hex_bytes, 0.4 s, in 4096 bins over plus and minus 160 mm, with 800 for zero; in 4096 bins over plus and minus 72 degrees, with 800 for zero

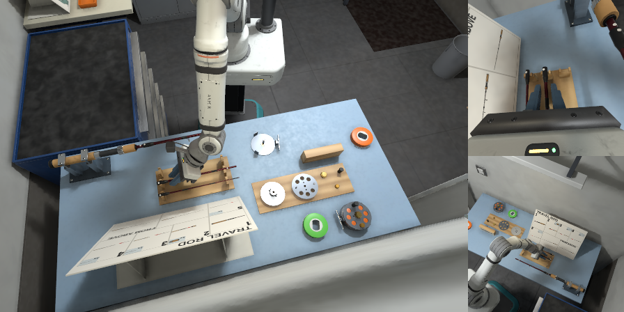R -196 809 278, -62 74 -26, -23 15 96, 20. Base. Camera 866, 1 91 41, 100 -1 0

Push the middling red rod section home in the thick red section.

800800800800800800FFF800800800
